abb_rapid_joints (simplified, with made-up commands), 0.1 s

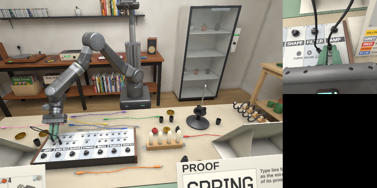R joints 46 53 67 54 39 -84, 570 -440 101, 72 0 -69, 1 -100 0, 10. Torso joints 455. Base. Camera 1155 0 668, -87 4 -49, 6 100 -2
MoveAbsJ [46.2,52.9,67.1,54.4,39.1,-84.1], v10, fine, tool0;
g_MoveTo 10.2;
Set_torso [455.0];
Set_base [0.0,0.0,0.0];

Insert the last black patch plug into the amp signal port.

MoveAbsJ [46.1,53.5,66.8,54.7,38.9,-84.5], v40, fine, tool0;
g_MoveTo 0.2;
